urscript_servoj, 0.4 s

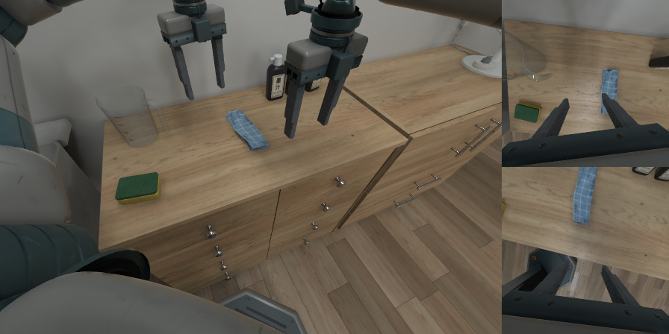R joints 108 10 -84 100 -71 96 -139, 502 55 167, 0 0 -100, 78 -63 0, 80. L joints 117 55 -98 107 108 -99 -68, 546 333 169, 0 0 -100, 86 -51 0, 80. Torso joints 555. Camera 126 31 455, 59 24 -77, 38 -92 0
servoj([1.8775, 0.1749, -1.4621, 1.7427, -1.2464, 1.6689, -2.4329]) # right
rq_move(95) # right
servoj([2.0340, 0.9679, -1.7061, 1.8726, 1.8897, -1.7242, -1.1914]) # left
rq_move(95) # left
set_torso([0.555])

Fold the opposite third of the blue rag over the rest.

halt
